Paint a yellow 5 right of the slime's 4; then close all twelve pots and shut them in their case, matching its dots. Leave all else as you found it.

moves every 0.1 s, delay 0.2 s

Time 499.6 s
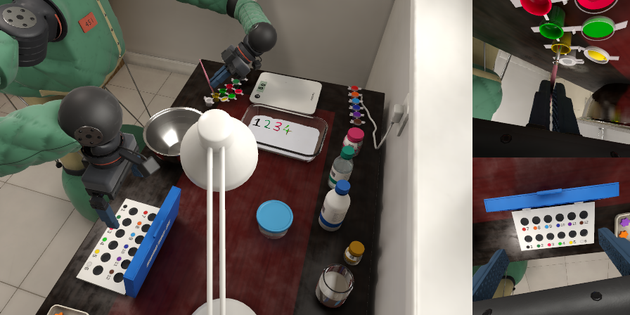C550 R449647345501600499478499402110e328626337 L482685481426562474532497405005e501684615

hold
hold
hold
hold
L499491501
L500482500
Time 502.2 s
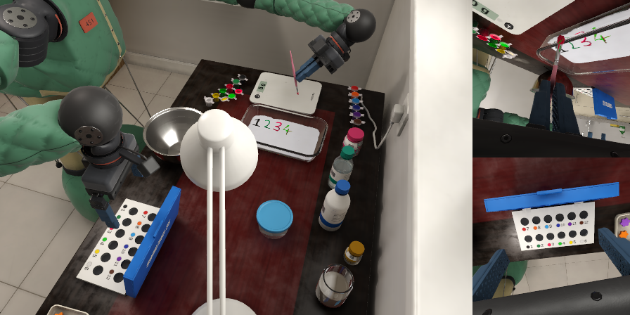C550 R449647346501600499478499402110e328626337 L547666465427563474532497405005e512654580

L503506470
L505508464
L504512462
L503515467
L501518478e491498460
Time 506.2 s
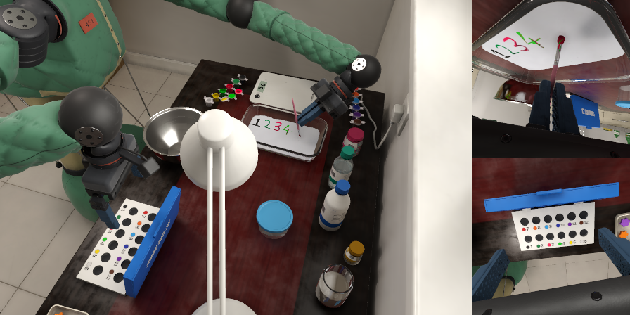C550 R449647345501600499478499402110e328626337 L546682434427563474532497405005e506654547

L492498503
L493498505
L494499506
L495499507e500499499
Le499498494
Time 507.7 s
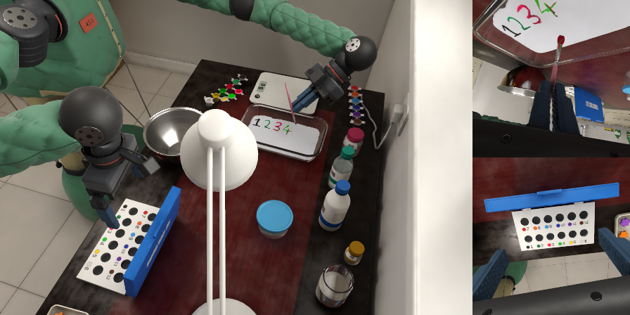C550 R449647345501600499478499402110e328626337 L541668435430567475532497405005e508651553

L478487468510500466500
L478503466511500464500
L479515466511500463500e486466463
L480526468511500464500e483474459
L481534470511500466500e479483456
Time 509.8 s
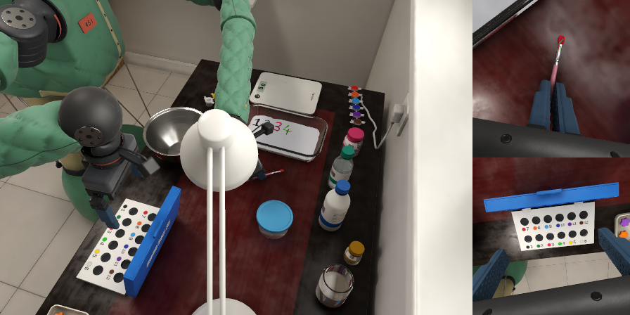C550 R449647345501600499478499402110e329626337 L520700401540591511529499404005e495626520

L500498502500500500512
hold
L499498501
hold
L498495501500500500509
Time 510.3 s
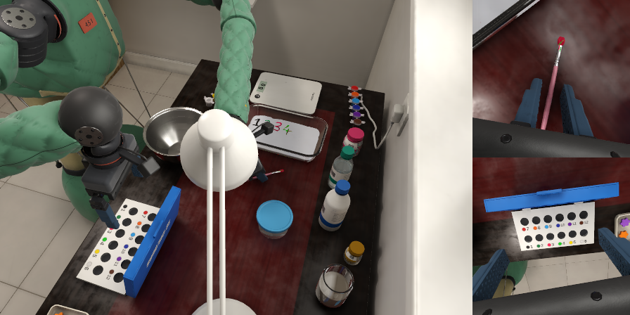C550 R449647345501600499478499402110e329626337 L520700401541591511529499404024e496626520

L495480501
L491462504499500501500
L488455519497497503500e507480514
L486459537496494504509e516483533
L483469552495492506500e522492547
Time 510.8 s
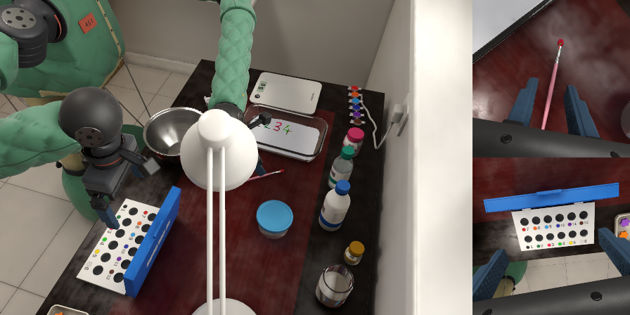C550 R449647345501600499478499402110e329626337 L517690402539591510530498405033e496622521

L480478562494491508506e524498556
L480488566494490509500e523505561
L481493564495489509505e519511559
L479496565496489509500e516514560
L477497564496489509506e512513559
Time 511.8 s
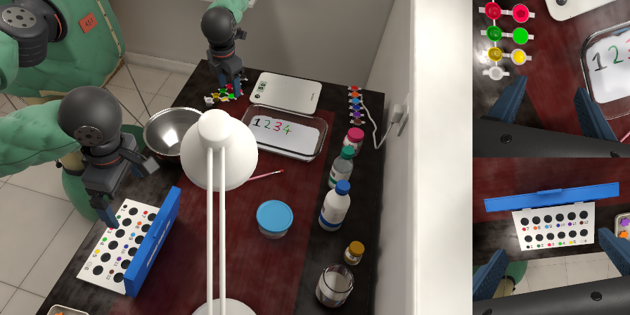C550 R449647346501600499478499402110e328626337 L497676466512599500563493422059e514621586

L488500535499494505504
L492501518500497503500
L497499505
hold
L500499501500500501497
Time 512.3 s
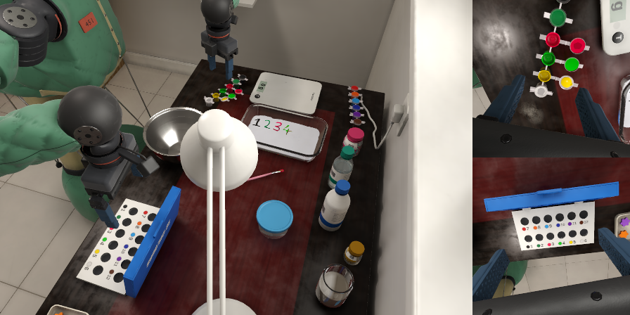C550 R448647345501600499478499402110e328626337 L490676485502600498572497430063e513626609

hold
L499499502500500500500
hold
hold
hold
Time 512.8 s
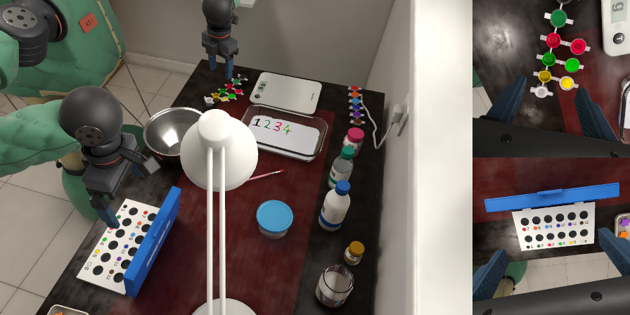C550 R449647346501600499478499402110e328626337 L490676485501600498572498430060e513626610

L504503507
L509508514500500500493
L515515522
L521520529500500500487
L523523531
L522524529e493514528
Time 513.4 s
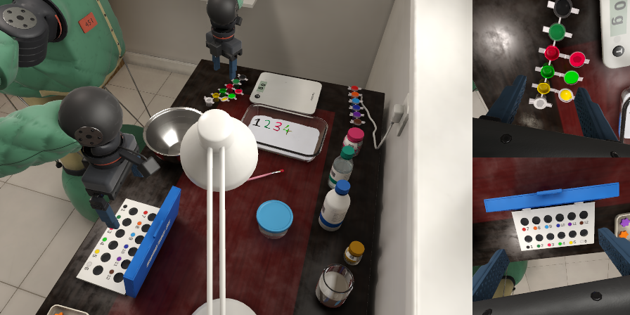C550 R449647345501600499478499402110e328626337 L494680490501600498572498430059e512629616

L517523521500501499500e495510518
L511520513500501499497
L504519507500500500507
L501513503
L499508502
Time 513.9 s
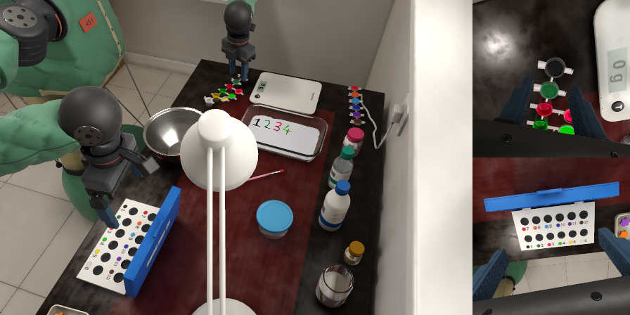C550 R448647345501600499478499402110e328626337 L504694503501600498571498430044e508635630

hold
hold
L499498501500500500460
L500499501500500500460
L500499500500500500460
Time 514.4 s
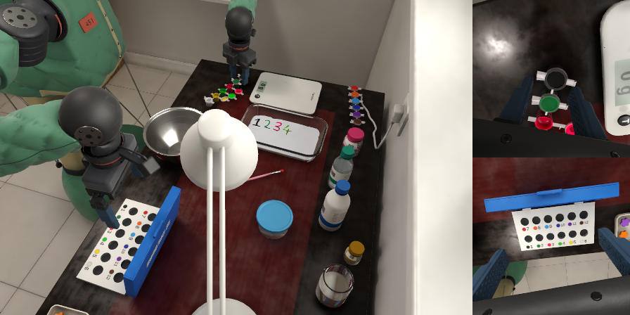C550 R449647345501600499478499402110e328626337 L505698504501600498571498430044e508638631

L499499500500500500461
L499498501
hold
hold
hold
hold
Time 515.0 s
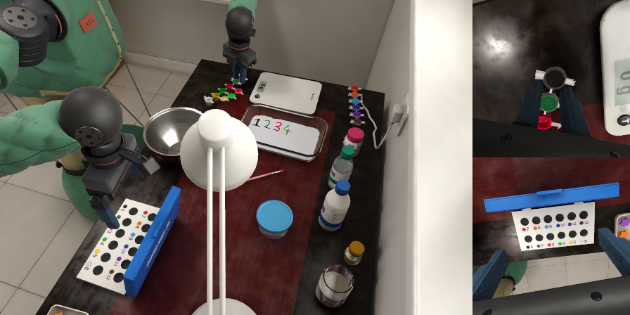C550 R449647345501600499478499402110e328626337 L505698503501600498571498430021e508638630

hold
L499492500
L497485498
L487486492
L478492487
L478499487
L484505490
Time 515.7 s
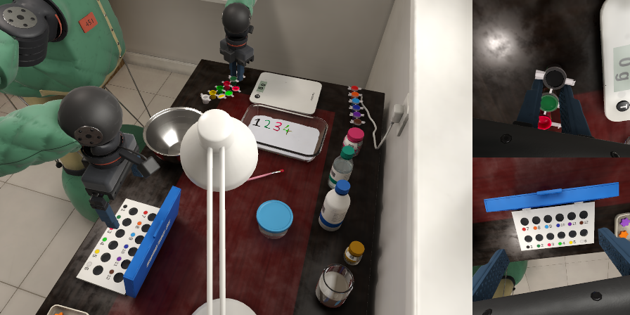C550 R449647345501600499478499402110e328626337 L501693501501600498572498430021e508636628

L492509496
L496509500e501505495
L498505501
hold
hold
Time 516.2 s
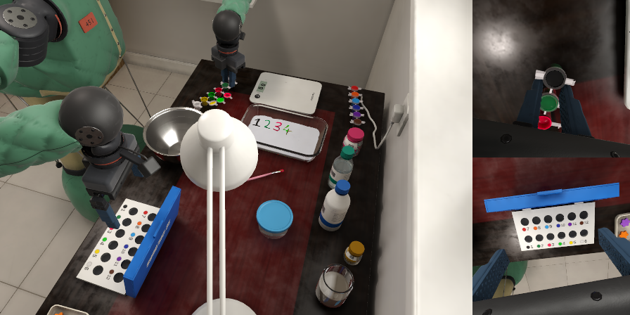C550 R449647346501600499478499402110e328626337 L496697497501600499571498430021e510638623

hold
L500499501500499500507
hold
L499498501500500500516
L499498501
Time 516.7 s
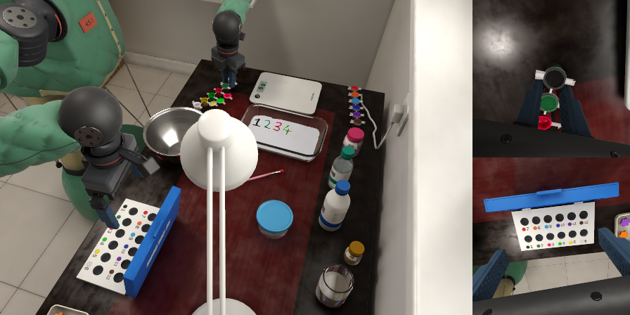C550 R449647345501600499478499402110e328626337 L496697497501600499572498431021e510638623

L499495501
L500480501
L501463500500503501497
L501462496503514504500
L500472491506526508489
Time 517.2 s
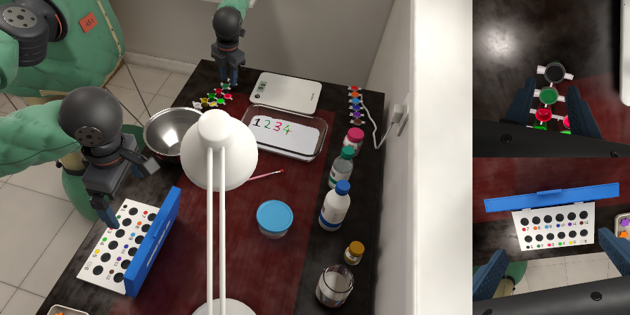C550 R449647345501600499478499402110e328626337 L496692497501600499572498430037e510636623

Re505504499 L501485489506532511500e506494470
L501493488506535513493
L501496489505535515500
Re504503499 L500497488503536517493e505499466
L500499488501536518500e503482466
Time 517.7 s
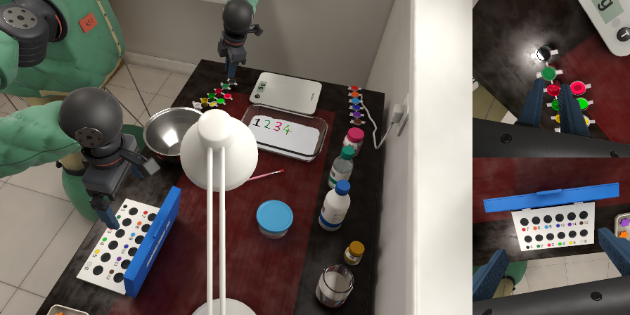C550 R449647345500600499478499402110e328626337 L496682491485598512525516404019e512630612

Re506504499 L500498488500534518495e503478465
L500498488499533520500e501478464
L501499489498532521500e500478463
L501502490497528519500e499485466
L501500492496523517500e499492470
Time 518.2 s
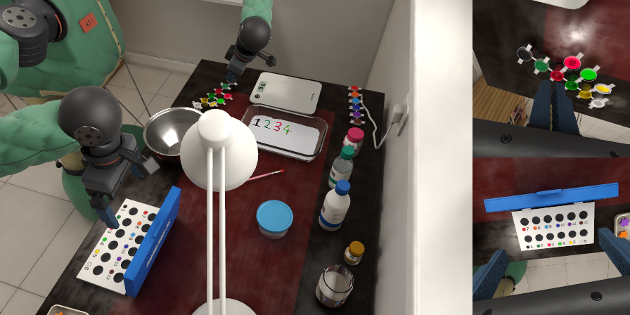C550 R449647345501600499478499402110e328626337 L496681484464588530455512411005e514621595

L500499496497514510500e499498481
L500499499499504503504e500503490
L499499501500500500504
L499498501500500500504
hold
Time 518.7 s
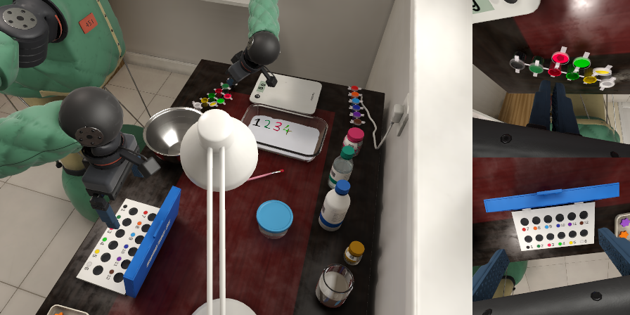C550 R449647345501600499478499402110e329626337 L496682481456581538432497427005e513616586

L499499501
hold
hold
L499498501500500499503
L499498501500500499503
L500500500500500500503
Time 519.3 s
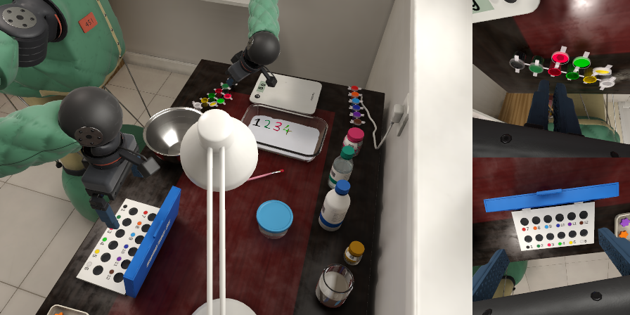C550 R449647345501600499478499402110e328626337 L496682481456581538432497427008e514616585

L503507496500500500495e499498486
L507514491e498493479
L510521486e499503475
L510527485e500516475
L505529493e500519483
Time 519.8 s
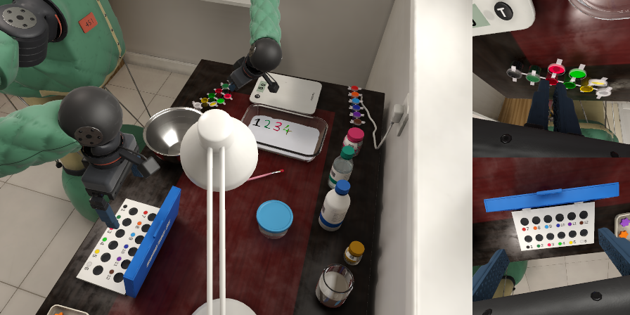C550 R449647345501600499478499402110e328626337 L499686478456581538432498427001e513614582

L499524501
L495511506
L492499508
L493491506
L495487504
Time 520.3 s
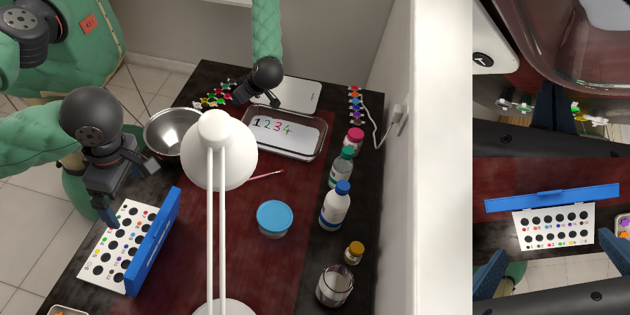C550 R449647345501600499478499402110e329627337 L499698476456581538432497427002e513620577

L495485505
L493487507
L491488510
L489490511
L488493511e500496504
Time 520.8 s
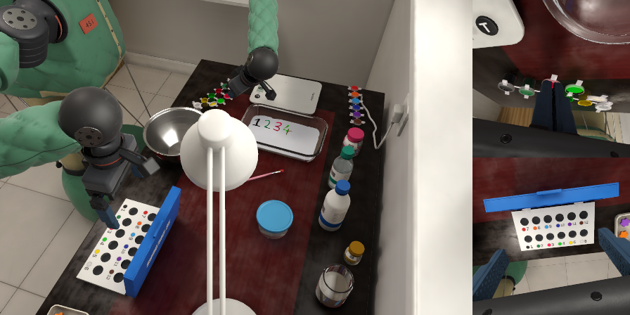C550 R449647345501600499478499402110e329627337 L496692479457582538431498427002e513617581

L488495511
L488496511
L488498511
L488499511
L488501511
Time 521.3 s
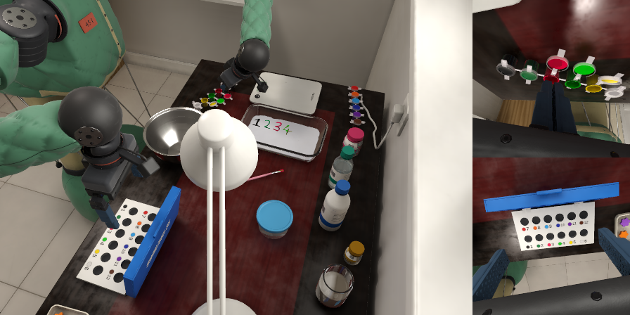C550 R449647345501600499478499402110e328626337 L490690484457582538432498427002e513614586

L488504512
L489505511
L491505509
L494506507
L497506504
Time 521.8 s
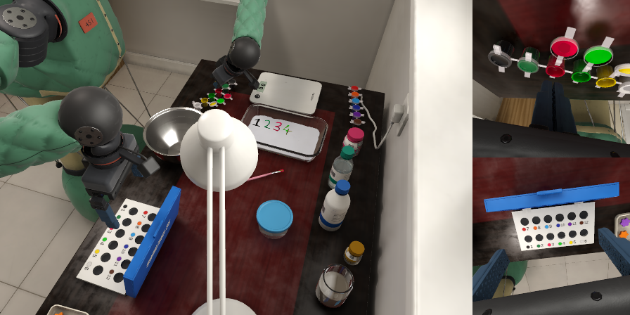C550 R449647345501600499478499402110e328626337 L484692490457582538432498427002e513615591

L499506501e501506495
L499504500e501504495
L500499500e500500493
L502487496
L505476489
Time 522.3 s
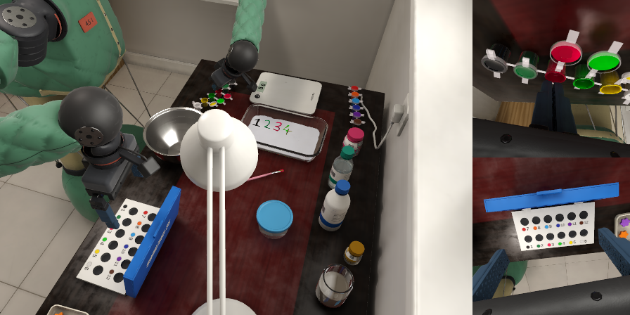C550 R449647345501600499478499402110e328625337 L483695491456582538432497427002e514616592

L505475478
L504481470
L503487474
L502492484
L501496494
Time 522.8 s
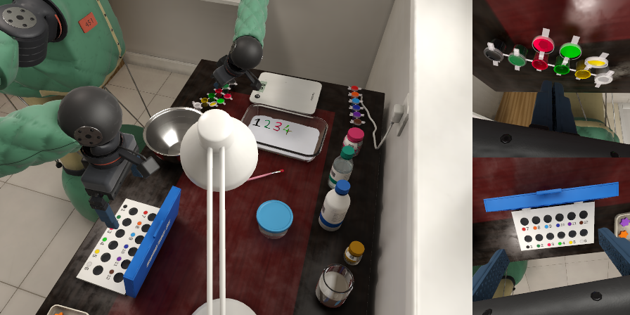C550 R449647345501600499478499402110e328626337 L485685480457582538431498427002e513612584

Le500501493
hold
hold
L504502499
L512505497
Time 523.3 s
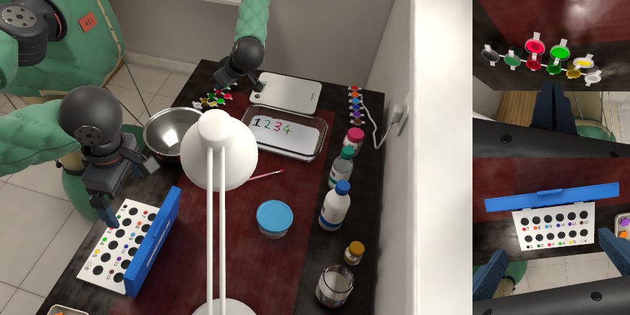C550 R449647346501600499478499402110e328625337 L486684477456582538432497427002e513611580

L521510495
L527514494e500512486
L524517495
L517519497
L509521500
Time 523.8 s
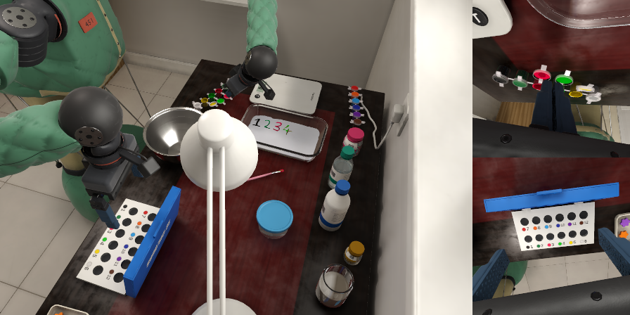C550 R449647345501600499478499402110e328626337 L496690474456581538432497427002e513615578

L503520503
L498512504
L495502505
L493498506
L494497505
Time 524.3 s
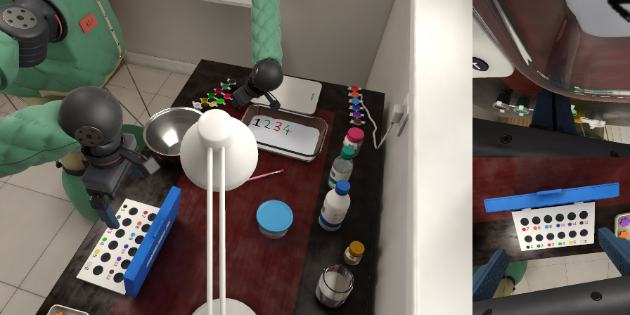C550 R449647345501600499478499402110e328626337 L499699475456581538432497427002e513621576

L496493504e499496498
Re506503499 L497488504
L497484504
L496483504
L493487506
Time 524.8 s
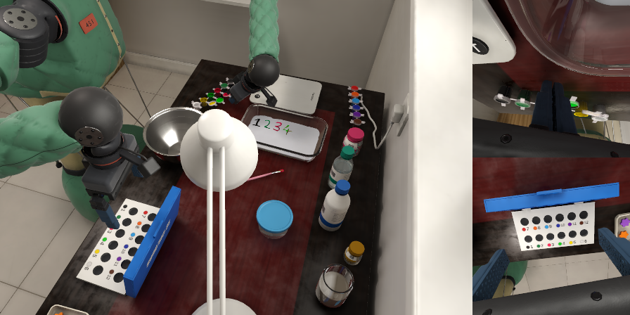C550 R449647345501600499478499402110e329627337 L497696477457582538431497427002e513618578

L492489508
L490492509
L489494510
L488496511
L489496512
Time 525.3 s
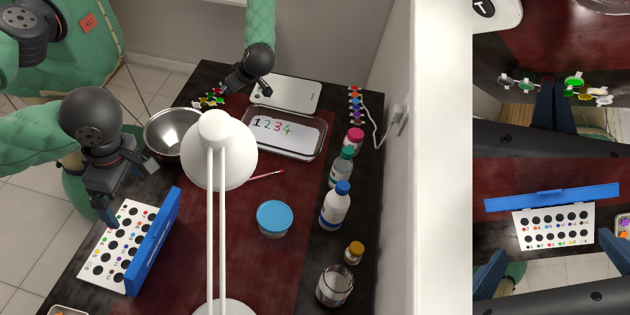C550 R449647345501600499478499402110e328626337 L493690480457582538432498427002e513615582

L489498512
L489500512
L489501511
L490501511
L490503510
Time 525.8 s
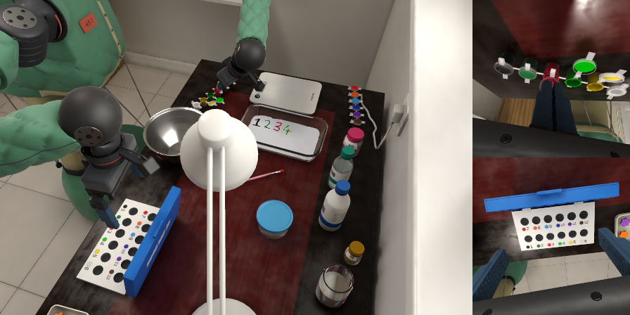C550 R449647345501600499478499402110e328626337 L487690486457582538431498427002e513614588

L490505510
L491505508e501505500
L493505506e500502497
L496505503e500503495
L498505501e501508496
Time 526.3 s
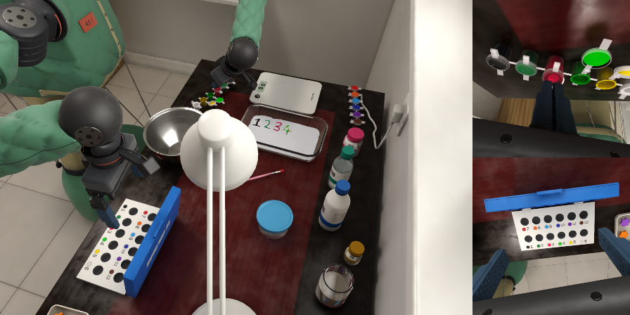C550 R449647345501600499478499402110e328625337 L482693491457582538431497427002e513615592

Le501505495
L500499501
L502490496
L504479489
L505475478
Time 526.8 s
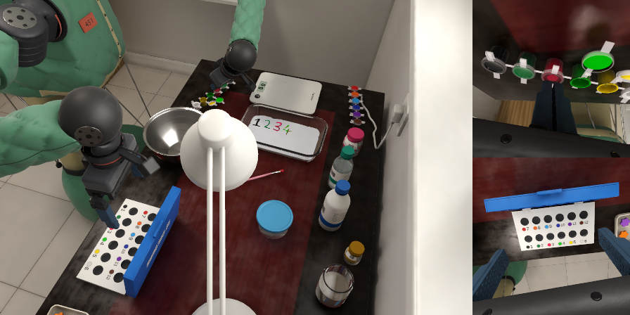C550 R449647345501600499478499402110e328626337 L482694491456582538432497427002e513615592

L505478471
L504485475
L503491484
L502494492e499499487
hold
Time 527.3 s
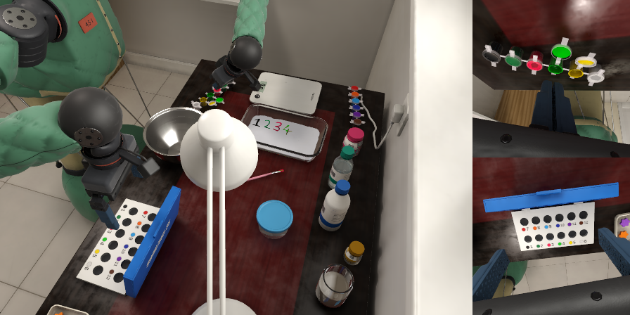C550 R449647345501600499478499402110e328626337 L485684478456581538432498427002e513612582

hold
hold
L503502498
L507506494500499500500
L513511489
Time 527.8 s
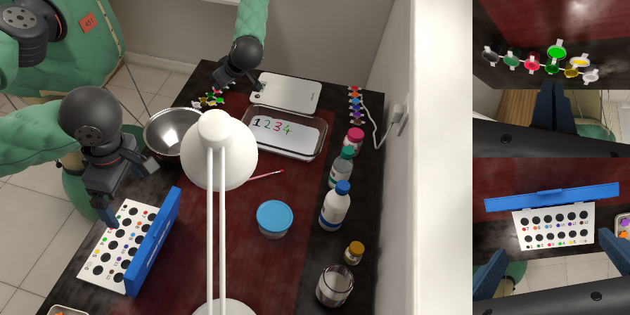C550 R449647345501600499478499402110e328626337 L486683477457582538432497427002e512611580

L517516487500499500500
L515519488
L511521492499499500500e500516485
L505522497e500514489
L500520501
